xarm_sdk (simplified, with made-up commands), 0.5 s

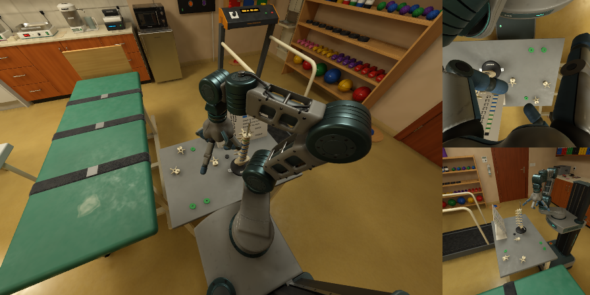R 353 9 394, 0 -1 -100, 73 69 0, 44, tips 0 -31 128, 124 0 138, 0 32 128, -124 0 138. Base. Head -22 52. Camera 10 136 858, 58 -23 -78, -37 -93 0
arm.set_servo_cartesian([353.4, 9.5, 393.6, -179.8, 0.5, 133.5])
arm.set_gripper_position(233)
arm.move_thumb(0.0, -31.1, 127.9)
arm.move_index(124.0, 0.0, 138.2)
arm.move_middle(0.0, 32.0, 127.8)
arm.move_ring(-123.5, 0.0, 138.2)
base.move(0.0, 0.0, 0.0)
head.move(-21.8, 51.5)

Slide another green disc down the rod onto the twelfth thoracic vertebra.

arm.set_servo_cartesian([324.1, 63.1, 302.0, -180.0, -0.2, 112.2])
arm.set_gripper_position(227)
arm.move_thumb(0.0, -31.4, 127.7)
arm.move_index(123.7, 0.0, 138.1)
arm.move_middle(0.0, 30.8, 127.6)
arm.move_ring(-123.8, 0.0, 138.0)
